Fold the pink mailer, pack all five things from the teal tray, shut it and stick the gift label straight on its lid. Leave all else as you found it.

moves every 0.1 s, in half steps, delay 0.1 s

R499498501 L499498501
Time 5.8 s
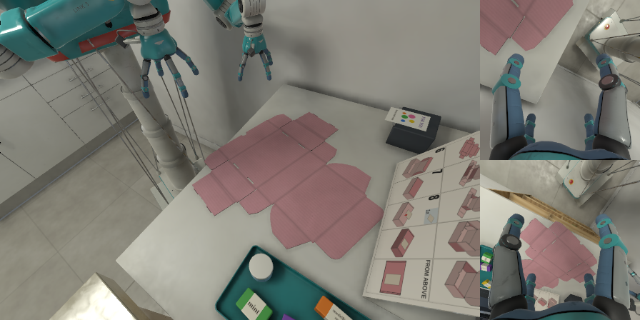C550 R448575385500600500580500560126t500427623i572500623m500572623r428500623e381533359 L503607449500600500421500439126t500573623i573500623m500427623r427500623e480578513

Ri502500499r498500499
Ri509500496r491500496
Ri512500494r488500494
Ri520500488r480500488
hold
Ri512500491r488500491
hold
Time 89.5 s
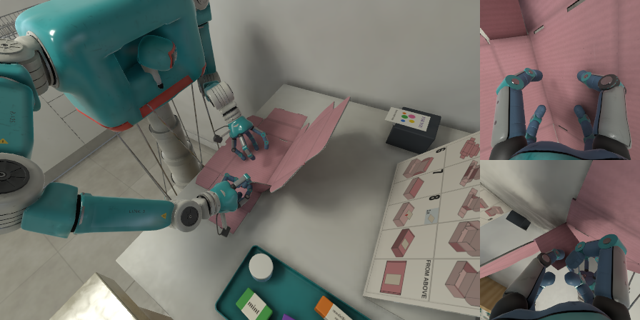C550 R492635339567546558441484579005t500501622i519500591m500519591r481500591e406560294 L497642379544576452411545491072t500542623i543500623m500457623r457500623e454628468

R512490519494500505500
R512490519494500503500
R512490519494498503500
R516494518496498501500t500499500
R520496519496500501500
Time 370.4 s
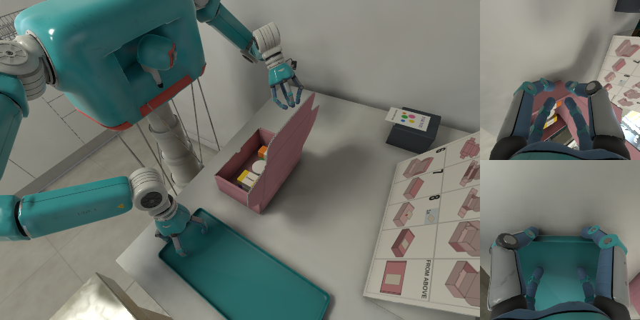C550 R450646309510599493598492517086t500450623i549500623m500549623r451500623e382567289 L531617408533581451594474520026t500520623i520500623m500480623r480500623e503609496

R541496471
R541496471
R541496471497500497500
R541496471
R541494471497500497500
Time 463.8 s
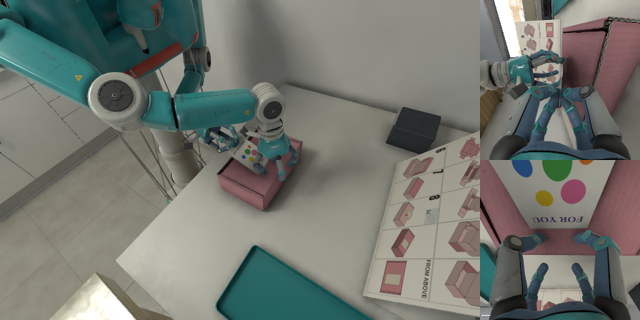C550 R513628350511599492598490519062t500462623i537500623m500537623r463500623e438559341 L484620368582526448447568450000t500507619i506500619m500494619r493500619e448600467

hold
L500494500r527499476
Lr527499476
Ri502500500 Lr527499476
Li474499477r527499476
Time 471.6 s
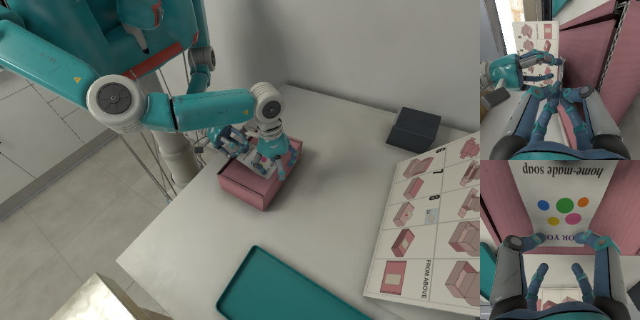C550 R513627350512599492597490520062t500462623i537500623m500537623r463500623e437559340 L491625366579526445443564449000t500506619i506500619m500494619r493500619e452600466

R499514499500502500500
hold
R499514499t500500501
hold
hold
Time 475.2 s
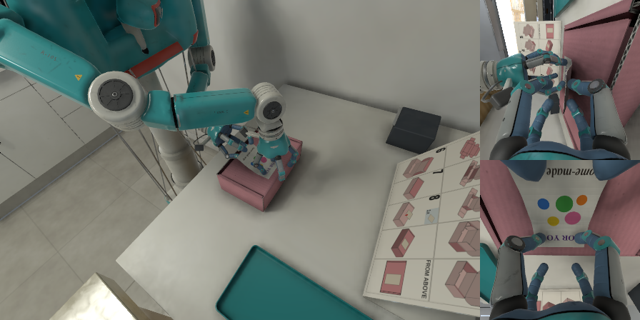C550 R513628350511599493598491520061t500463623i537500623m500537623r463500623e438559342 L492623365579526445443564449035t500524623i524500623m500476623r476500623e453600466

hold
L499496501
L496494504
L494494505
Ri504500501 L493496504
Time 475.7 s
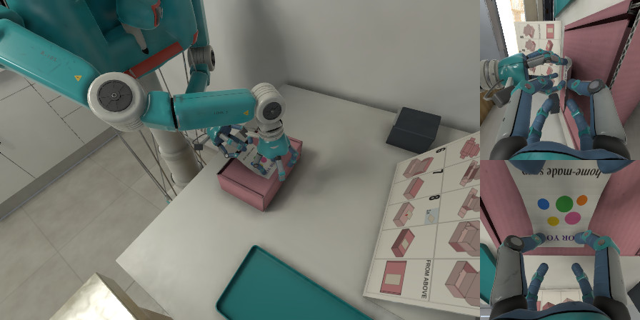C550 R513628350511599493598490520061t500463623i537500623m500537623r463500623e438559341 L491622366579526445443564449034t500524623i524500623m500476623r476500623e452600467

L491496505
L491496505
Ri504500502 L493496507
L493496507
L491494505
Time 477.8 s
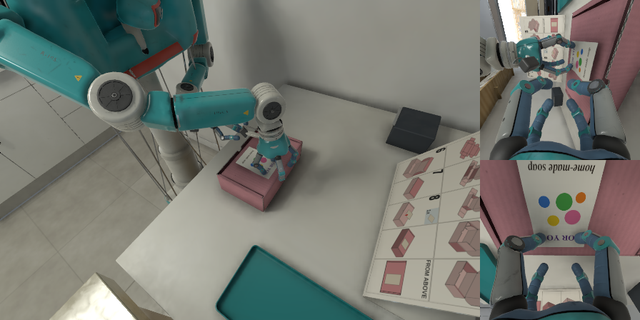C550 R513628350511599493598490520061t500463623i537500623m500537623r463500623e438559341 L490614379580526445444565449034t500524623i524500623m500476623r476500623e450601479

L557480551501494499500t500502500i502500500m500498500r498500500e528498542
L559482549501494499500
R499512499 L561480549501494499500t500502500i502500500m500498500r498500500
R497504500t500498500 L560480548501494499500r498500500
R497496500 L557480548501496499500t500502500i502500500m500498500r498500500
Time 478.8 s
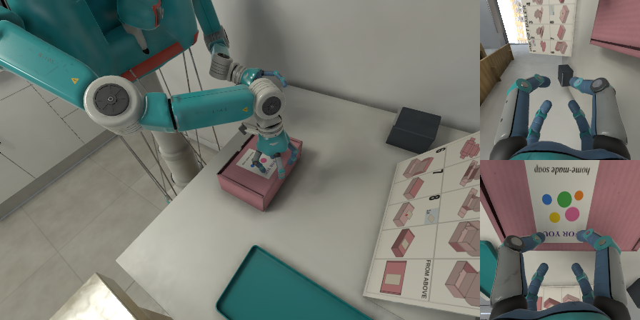C550 R513624350512599492598490519062t500462623i541500624m500537623r463500623e437559339 L521604406585526454450568446044t500529623i529500624m500471623r471500623e465598501

R499488501 L518490516
hold
hold
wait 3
L497496503
hold
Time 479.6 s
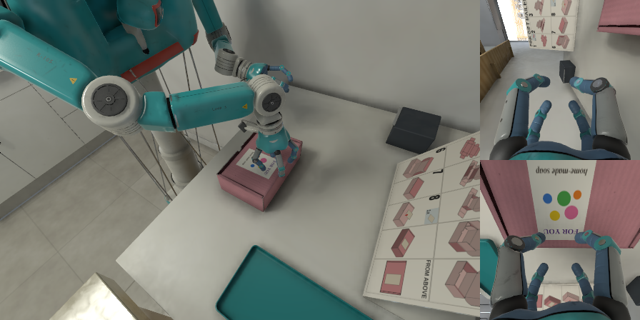C550 R513623350512599492598490519062t500462623i538500623m500537623r463500623e437559338 L525603409586525455451568446045t500529623i529500624m500471623r471500623e467596504

hold
L497498500
hold
R499496501500498500500t500501500
R497496503501490501500t500505499i494500499m500494499r506500499
R496498504500482503500t500504500i497500500m500497500r503500500
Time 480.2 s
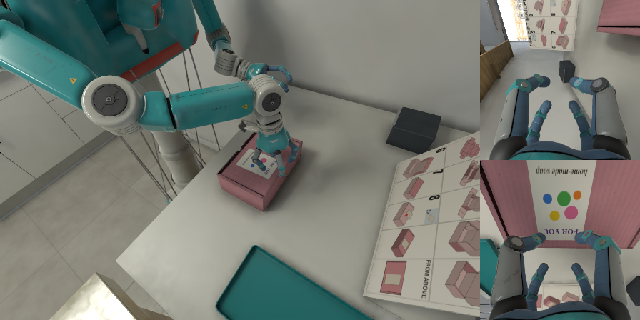C550 R513623350512599492597490521061t500463623i538500623m500537623r463500623e437559338 L525603409586526455451568446045t500529623i529500624m500471623r471500623e467596504

R491498505501476504500t500506499i493500499m500493499r507500499
R490496507500470506500t500512497i484500496m500484496r517500496
R488496505500466506500t500502500i498500500m500499500r502500500
R488496508501464507500t500508498i489500497m500490497r511500497
R488498508501464507500t500498501i503500502m500504502r496500502
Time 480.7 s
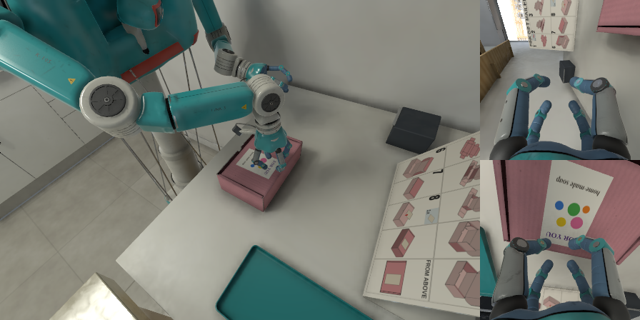C550 R510623352508600496587495549041t500472622i527500621m500527621r474500621e436558337 L525603409586525455451568446045t500529623i529500624m500471623r471500623e467596504

R490496507503466506500t500504499i494500499m500494499r506500499
R490496507503468506500t500500501i502500502m500502502r498500502
R488498508500466506500t500503500i495500499m500495499r505500499
R488498508500466506500t500512496i483500494m500484494r517500493
R490500507501468507500t500502501i498500501m500498501r501500501
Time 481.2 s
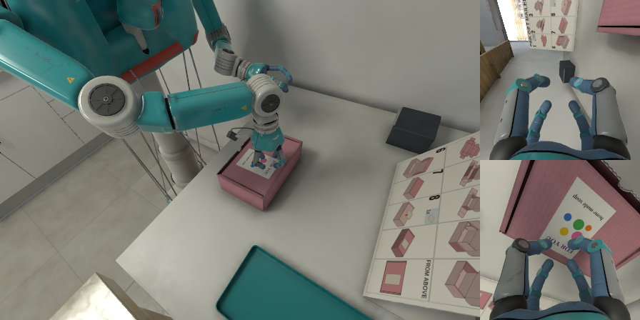C550 R507623354503600499567499574030t500478621i521500621m500521621r480500621e436558336 L525603409586525455451568446045t500529623i529500624m500471623r471500623e467596504

R493508507501474504500t500504499i495500499m500495499r505500499
R494514505500482503500t500496503i507500504m500507504r492500504
R496514504500492503500
R497510503
hold
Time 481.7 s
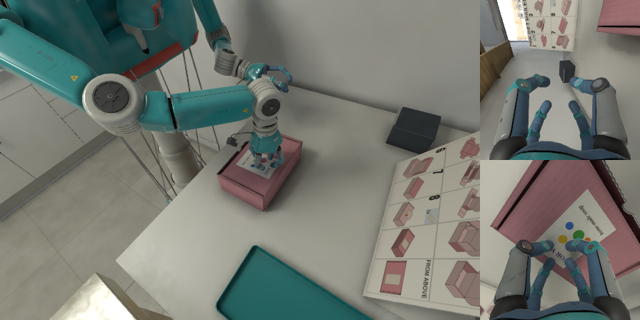C550 R506626355500600500556500583030t500478623i521500623m500521622r479500622e437558338 L525603409586525455451568446045t500529623i529500624m500471623r471500623e467596504

hold
Ri501500500
hold
R500498500
R500502500
R499508501
R499510501
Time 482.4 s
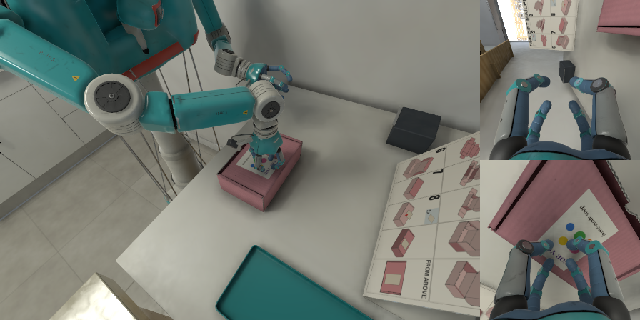C550 R506628354500600500556500583032t500478623i523500623m500522623r478500623e437558339 L525603409586525455451568446045t500529623i529500624m500471623r471500623e467596504

R499510501
R499512501r499500501
R499516501
Rm500501501
R497518500
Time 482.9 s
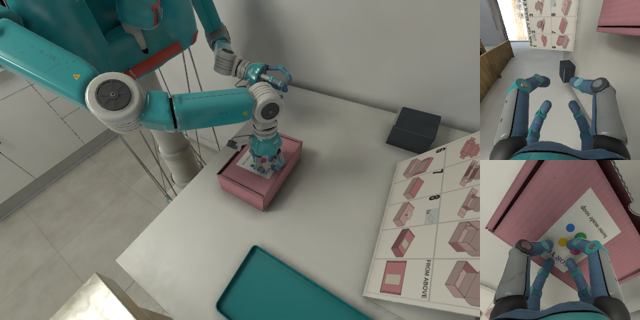C550 R506629355501600499556500583032t500477623i523500623m500522622r478500622e438559340 L524603409586525455451568446045t500529623i529500624m500471623r471500623e467596504

hold
Rr498500502
hold
Rt500500501m500502502
R497520500i500500501
Rr497500503
hold
Rm500503502
R497520500
Rr496500503
R501500499500500500500r495500502
R500498500501500501500i500500499m500504501
R497496500
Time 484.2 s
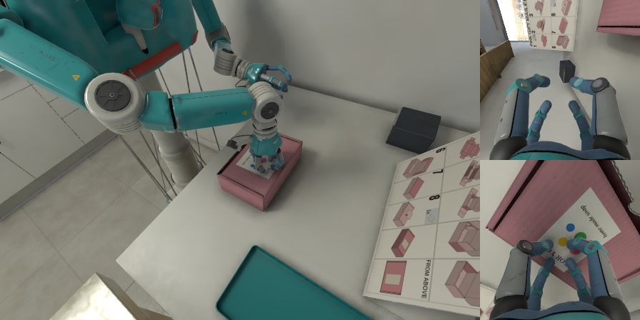C550 R506628354501600499556500583032t500477624i523500624m500523624r478500624e437559339 L524603409586525455451568446045t500529623i529500624m500471623r471500623e467596504

R493490501
R493484501t500500499m500500499r496500501
R487486509m500498499r501500499
R477492516i500500501r503500499
R472498517
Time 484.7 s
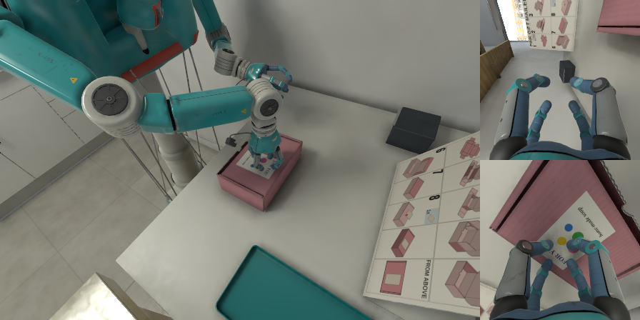C550 R504626356500600500556500583034t500477623i522500623m500524623r475500624e435560336 L525603409586525455451568446045t500529623i529500624m500471623r471500623e467596504

R477500516r502500499 L499496501
R484504509
R494504505
R497502503
R499500501
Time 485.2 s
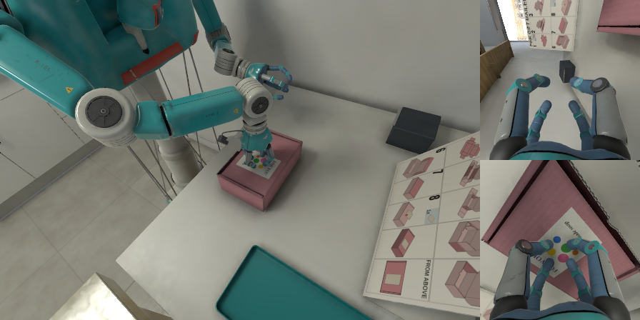C550 R500628358501600499556500583033t500477623i523500623m500523623r477500623e433562335 L525603409586525455451568446045t500529623i529500624m500471623r471500623e467596504

hold
hold
hold
R499502501
R499508501
R499510501
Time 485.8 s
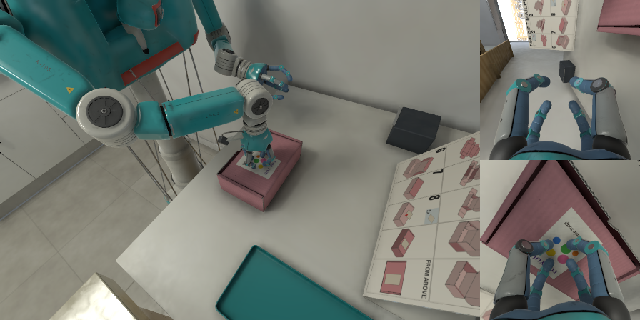C550 R500629358500600500556500583033t500477623i523500623m500523623r478500623e433563335 L525603409586525455451568446045t500529623i529500624m500471623r471500623e467596504

R499512501
R499516501r499500501
R499518501
R497518500501500501500t500500501i501500500
Rt500502500i496500499m500497500r502500500
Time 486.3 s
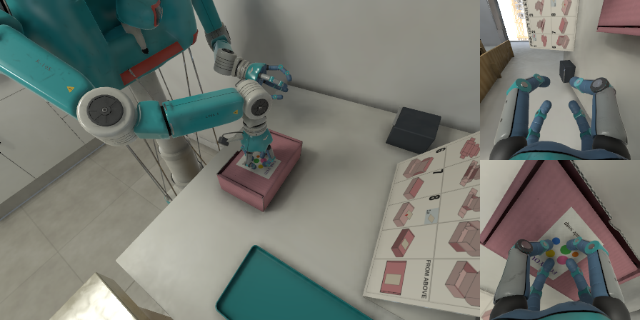C550 R500629359501600499556500583032t500477623i522500623m500522622r478500622e433563336 L524603409586525455451568446045t500529623i529500624m500471623r471500623e467596504

Rt500505499i491500497m500492498r507500498
R497520500t500508497i488500495m500488496r511500496
Rm500490496
Rt500505499i497500498m500496498r504500498
Rt500501501i502500501m500501501r499500501
R500514506t500493504i511500504m500511504r489500504
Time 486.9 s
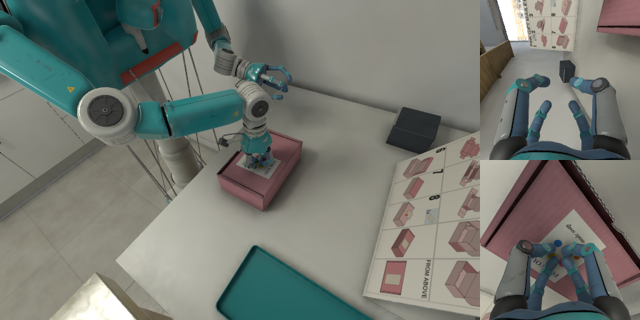C550 R500630358500600498556501583015t500484619i512500619m500512619r488500619e433563336 L524603409586525455451568446045t500529623i529500624m500471623r471500623e467596504

Rt500492505i511500504
Rt500491506i509500504m500513505r488500505
Rt500491505i508500503m500512504r489500504
Rt500491505i507500503m500511504r489500504
R501500499500500500500t500491505m500510504
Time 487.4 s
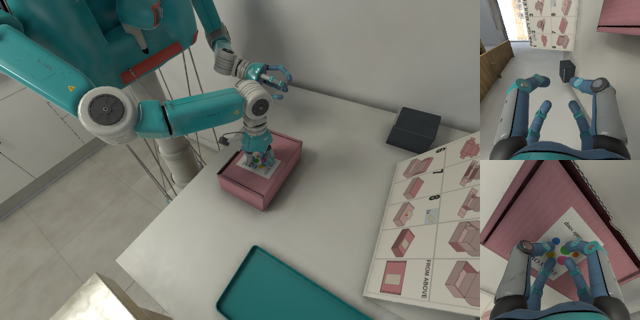C550 R500629359501600499556501583026t500480622i520500622m500519622r481500621e433563336 L524603409586525455451568446045t500529623i529500624m500471623r471500623e467596504

R499498499t500490504i506500502m500510503r490500503
R496498496503500500500i502500500m500507502r493500502
R493494495i498500499r499500501
R493488498m500499500
R487488509t500502499m500495499r504500500
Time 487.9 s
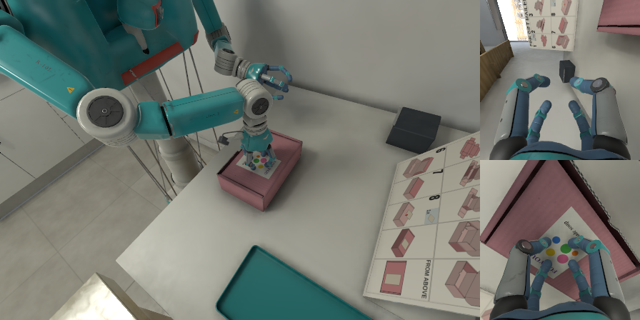C550 R500628358501600500556500583045t500471626i525500623m500529625r472500625e432563334 L525603409586525455451568446045t500529623i529500624m500471623r471500623e467596504

R477490516t500506498m500494499r505500499
R472496517m500495498r504500498
R475500514t500504498m500497499
R485504511
R494506505
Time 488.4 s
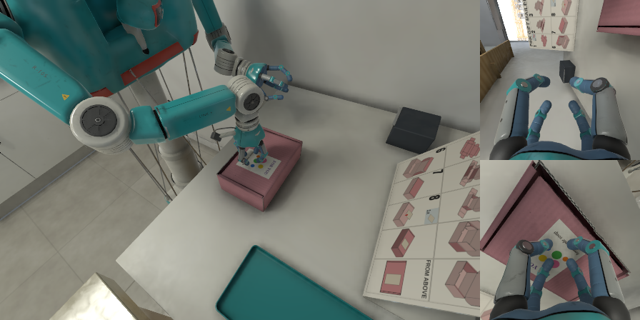C550 R495627362501600500556500583034t500476624i523500623m500523623r477500623e429565332 L525603409586525455451568446045t500529623i529500624m500471623r471500623e467596504

hold
hold
hold
R500500500
R500506500
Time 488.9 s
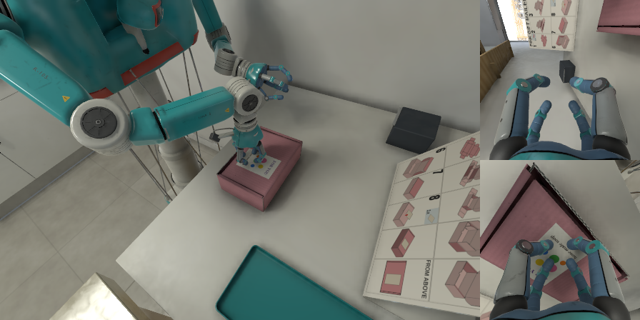C550 R494628362501600500556500583033t500477623i523500623m500523623r477500623e429566332 L525603409586525455451568446045t500529623i529500624m500471623r471500623e467596504

R497510500
R497512500
R497516500r500500501
R497518500
hold
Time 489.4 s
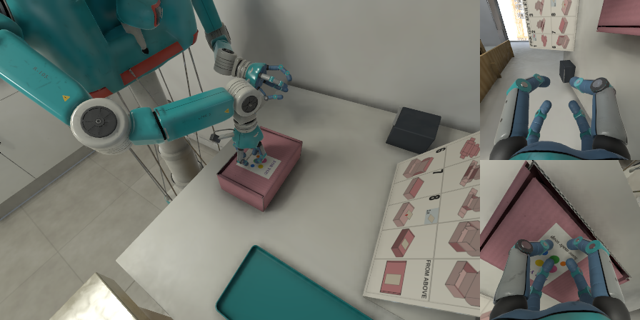C550 R494629362502600499556500583032t500477623i523500623m500522623r478500622e429566333 L524603409586525455451568446045t500529623i529500624m500471623r471500623e467596504

hold
R497520500
Ri499500500
R497518500t500501501r499500502
hold
hold
R497520500m500501501r499500502
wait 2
R500498500501500501500
R499494499503500503500
R499490499
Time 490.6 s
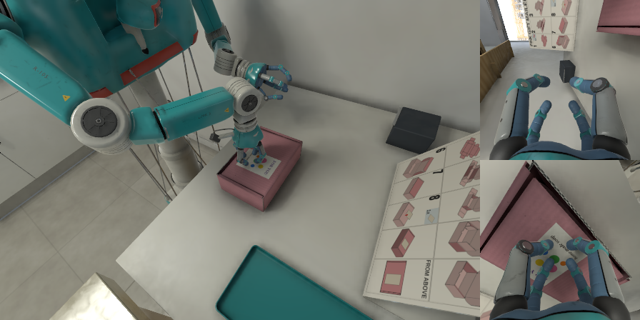C550 R494629362501600499556500583032t500478623i522500623m500523623r478500623e429566333 L524603409586525455451568446045t500529623i529500624m500471623r471500623e467596504

R497484500r498500501
R499484501t500499500r499500500
Rm500499499r500500499
hold
hold
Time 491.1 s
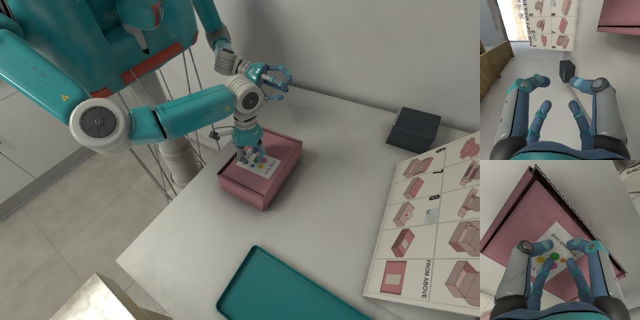C550 R494627362500600500556500583033t500477624i522500623m500523624r477500624e429565332 L525603409586525455451568446045t500529623i529500624m500471623r471500623e467596504

R497496500500510500500
R494494500500520500500t500501499r501500499
R494494500499530499500
R493494498499534499500t500501500r501500500
R493494498500536500500
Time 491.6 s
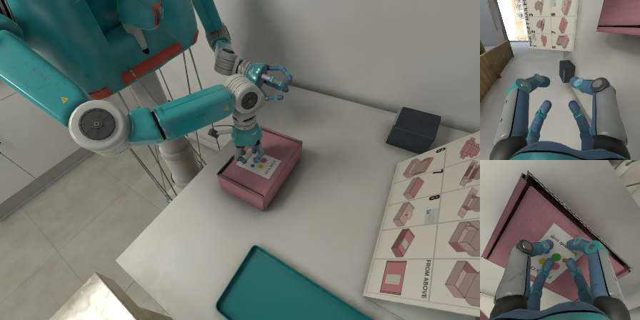C550 R494626362501600500567500575031t500478623i522500623m500522623r478500623e428566332 L525603409586525455451568446045t500529623i529500624m500471623r471500623e467596504

R493496498500538500500
R493496498500538500500i499500500m500499500
R493496498500538500500t500501500i500500501m500501500
R493494498499538499500i499500500m500499500r501500500
R493494498499536499500m500501500
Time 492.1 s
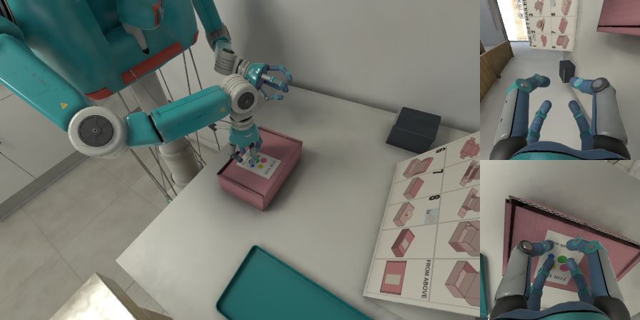C550 R492626361501600499588500547030t500478623i522500623m500522623r478500623e426569332 L525603409586525455451568446045t500529623i529500624m500471623r471500623e467596504

R492498497500536500500m500499501
R492502497500532500500i499500500
R493504498500520500500
R494504500m500499500
hold
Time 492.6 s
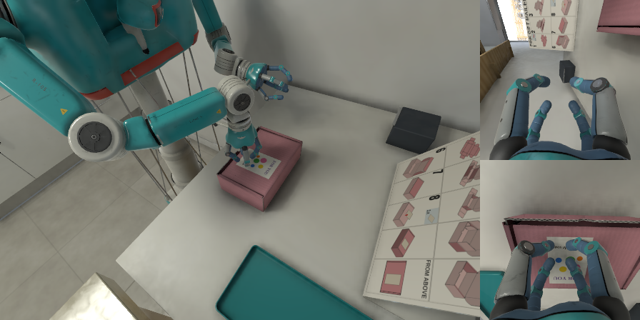C550 R490626361501600499598499519029t500479623i521500623m500522624r479500623e423572333 L525603409586525455451568446045t500529623i529500624m500471623r471500623e467596504

R500498500
hold
hold
R499498501
R499502501
R499508501
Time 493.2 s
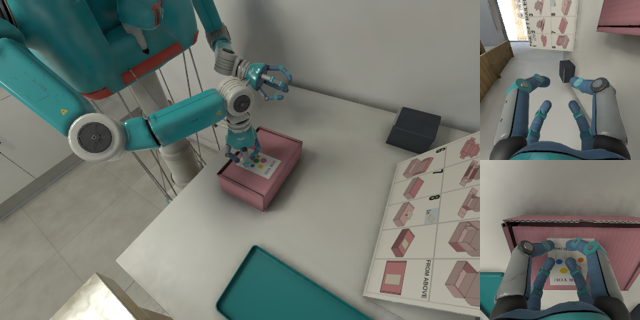C550 R490628361501600499598499519029t500479623i521500623m500521624r479500623e423572333 L525603409586525455451568446045t500529623i529500624m500471623r471500623e467596504

R500510500
R500510500
R497512500
R497512500
R497512500500500500500
